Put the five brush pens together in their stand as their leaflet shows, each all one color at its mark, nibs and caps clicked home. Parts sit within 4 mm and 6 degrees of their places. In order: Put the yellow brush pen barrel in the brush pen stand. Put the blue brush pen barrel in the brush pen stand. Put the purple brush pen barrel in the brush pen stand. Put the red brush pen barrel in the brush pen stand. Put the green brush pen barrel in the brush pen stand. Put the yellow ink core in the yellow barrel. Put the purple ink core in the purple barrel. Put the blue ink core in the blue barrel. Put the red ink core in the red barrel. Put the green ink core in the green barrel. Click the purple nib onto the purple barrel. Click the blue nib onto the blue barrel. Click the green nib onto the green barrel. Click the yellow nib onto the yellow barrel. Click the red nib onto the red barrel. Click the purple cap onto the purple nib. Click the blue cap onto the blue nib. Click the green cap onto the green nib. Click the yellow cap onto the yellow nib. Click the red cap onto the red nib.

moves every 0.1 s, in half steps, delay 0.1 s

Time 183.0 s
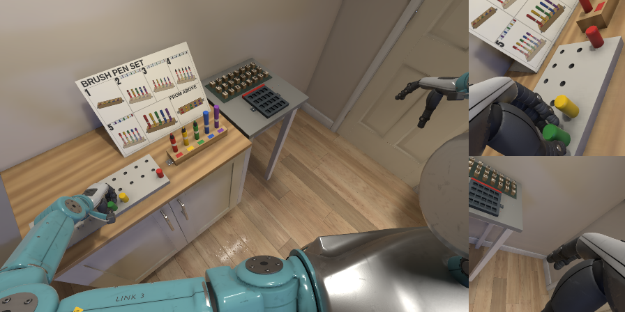C555 R638605377500600501488499599096t515488623i521606624m504606625e686607324 L411668319500600500520499402017t515470624i524438626m506437625e443580243

Lt500498499i499502499m500501499
Lt501491497i499504498m500503498
Lt502483494i499507497m499506497
L502494501t502479493i498510497m499509497
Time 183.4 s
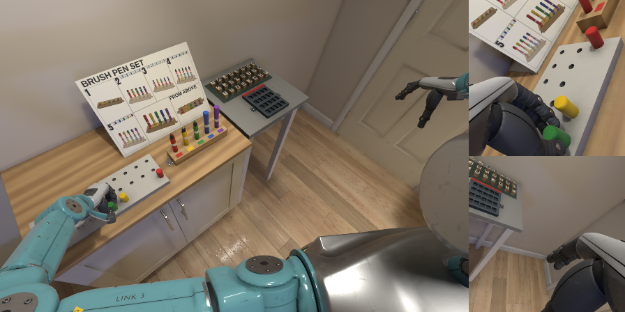C555 R638605377500600501488499599096t515488623i521606624m504606625e686607324 L411668319500600500520500402014t515469625i524440625m507439625e443580243

L505458507t502481493m499509496
L514424519t502482494
L535422540i498511496
L553440564
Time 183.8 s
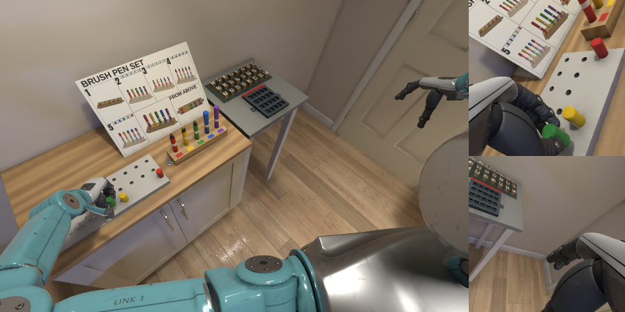C555 R638605377500600500488500599096t515488623i521606624m504606625e686607324 L412662320500600500520500402011t515466624i524440626m506440625e444576242

L564456579
L568462584e496498539
L571464583503502499500
L571464583
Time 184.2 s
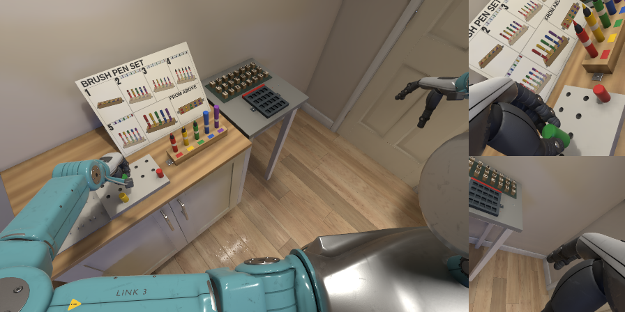C555 R638605377500600500488499599096t515488623i521606624m504606625e686607324 L425649336500600499519499402011t515466624i524441625m506440625e444572248

L555468570e485590526
L538476551e492642518
L531478543e505654532
L535478547502498501500e516624553
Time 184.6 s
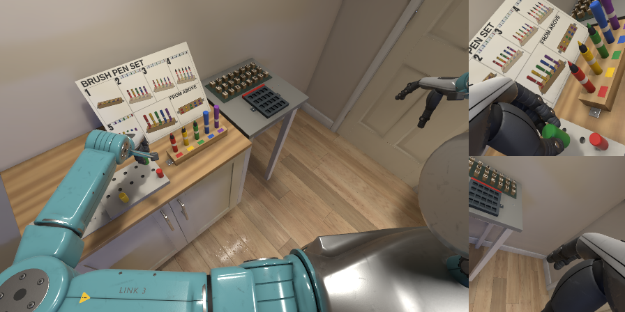C555 R638605377500600500488500599096t515488623i521606624m504606625e686607324 L437643350500600500519500402011t515466624i524441625m506440625e441591254

L552474563502500501500e525590583
L565470577e530562602
L571474586
L573482587
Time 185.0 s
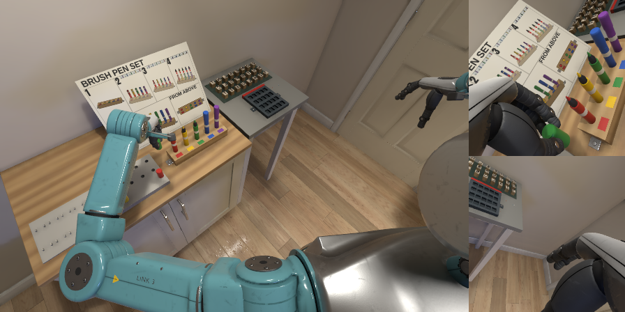C555 R638605377500600501488499599096t515488623i521606624m504606625e686607324 L447638363501600501519501402011t515466624i524441625m506440625e446612270

L573490587502500501500
L572496588
L572500588502500501500
L566502578
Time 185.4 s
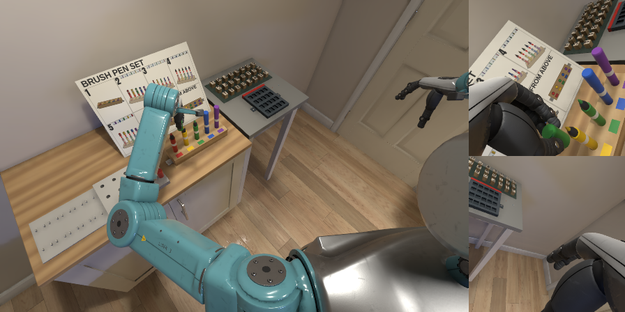C555 R638605377500600501488499599096t515488623i521606624m504606625e686607324 L463635382500600501519501402011t515466624i524441625m506440625e456617292

L539502545
L512500516
hold
L498502499502500501500
